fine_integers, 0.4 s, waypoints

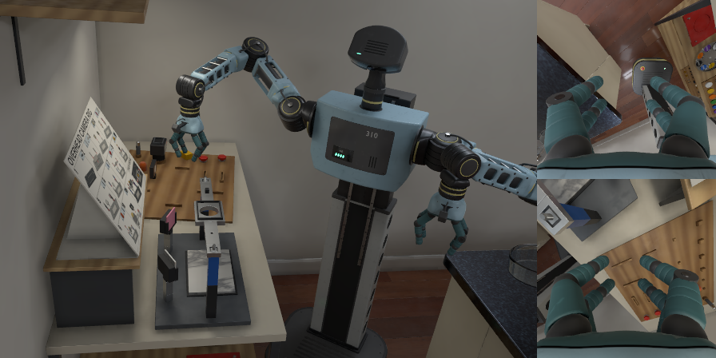R 266 -505 270, 1 0 -100, 7 -100 0, 39, tips 19 -30 130, 19 25 130, -19 24 130, -19 -25 130. L 361 300 300, 0 0 -100, 0 -100 0, 60, tips 19 38 131, 19 -38 131, -19 -37 131, -19 38 131. Base. Camera 1510 353 978, -81 -37 -46, -46 89 9
26643,-50497,26965,-31384,-1178,-191,3852,1870,-2990,13023,1857,2482,12976,-1857,2444,12973,-1857,-2499,12980,36081,29995,29977,31394,-8,-20,6018,1856,3840,13077,1857,-3798,13103,-1857,-3739,13123,-1857,3764,13102,0,0,0

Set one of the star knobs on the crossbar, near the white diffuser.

17113,-58625,23586,-31157,3837,-130,5236,1871,-3387,13117,1857,3407,13060,-1857,3307,13075,-1857,-3423,13065,36077,30000,29978,31401,-8,-5,6028,1856,3871,13082,1857,-3730,13054,-1857,-3775,13124,-1857,3800,13104,-2,1,1
